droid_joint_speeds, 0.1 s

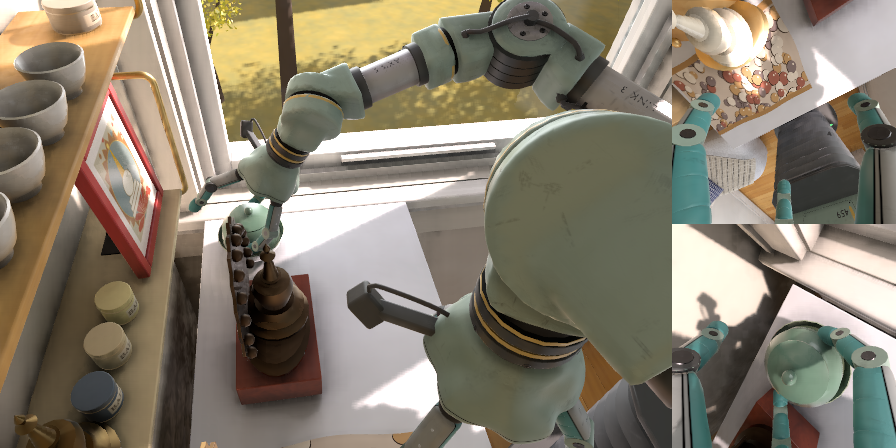R joints -62 130 42 69 -84 49 2, 673 -476 76, 52 -2 -85, -85 4 -53, 103, tips 0 -74 147, 47 21 149, -48 22 149. L joints 121 0 -94 69 -101 121 -62, 476 -61 251, 0 0 -100, 0 -100 0, 142, tips 0 82 147, 71 -41 147, -71 -41 147. Torso joints 176. Camera 599 56 623, -10 -67 -73, -99 14 1

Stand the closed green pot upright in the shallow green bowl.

[-0.02, 0.00, 0.02, -0.06, 0.03, 0.02, -0.07, 0.38, 0.000, 0.000, 0.000, 0.096, 0.005, 0.020, -0.099, 0.008, 0.019, 0.00, 0.00, 0.00, 0.00, 0.00, 0.00, 0.00, 0.00, 0.000, 0.000, 0.000, 0.000, 0.000, 0.000, 0.000, 0.000, 0.000, 0.000]
